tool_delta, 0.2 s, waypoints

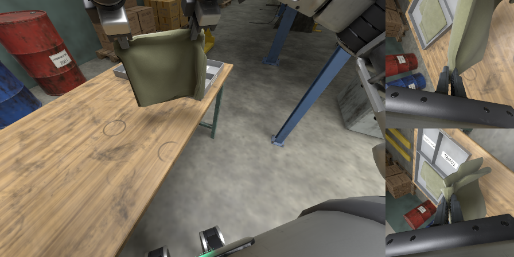R 0 136 496, -22 80 56, 28 61 -74, 7. L -183 135 425, -22 80 56, 28 60 -75, 7. Base. Head -17 49. Camera 466, 0 75 66, 100 0 0

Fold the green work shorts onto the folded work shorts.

R499500499500500500499 L499500499500500500501 B488501428
